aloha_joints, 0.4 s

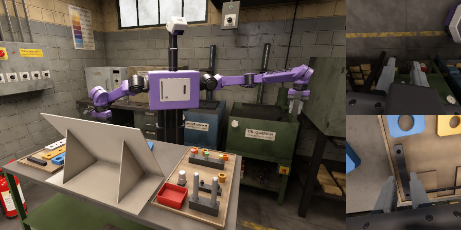R joints 131 131 56 139 18 141 -10, 268 -434 57, -1 0 -100, -51 -86 0, 26. L joints 166 88 25 77 -46 -127 -11, 415 635 162, 0 0 -100, -69 -72 0, 31. Torso joints 780. Base. Camera 1263 -203 453, -94 16 -30, 16 99 -1
[2.905, 1.539, 0.436, 1.343, -0.801, -2.212, -0.198, 0.33, 2.292, 2.285, 0.981, 2.434, 0.314, 2.463, -0.178, 0.28, 0.780, 0.000, 0.000, 0.000]

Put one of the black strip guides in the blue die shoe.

[2.905, 1.540, 0.436, 1.344, -0.802, -2.213, -0.197, 0.33, 2.292, 2.288, 0.976, 2.434, 0.312, 2.459, -0.176, 0.28, 0.780, 0.000, 0.000, 0.000]
